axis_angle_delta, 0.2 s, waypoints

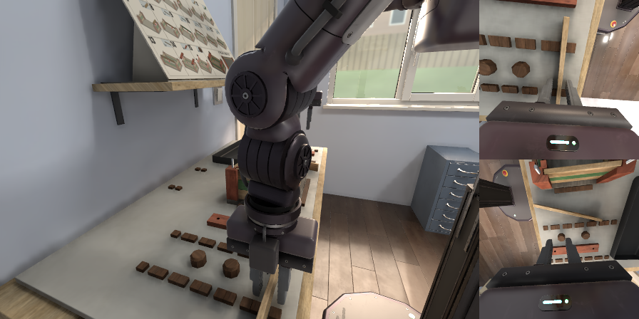R 412 -119 155, 0 0 -100, 100 9 0, 26. L 327 469 30, 0 0 -100, -100 -8 0, 26. Camera 251 702 323, 43 -83 -34, -89 -45 -3

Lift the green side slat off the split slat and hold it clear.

right position: 0.0 0.0 0.0
left position: -0.1 0.0 0.0; rotation: 0.77 -0.64 -0.02 0.1
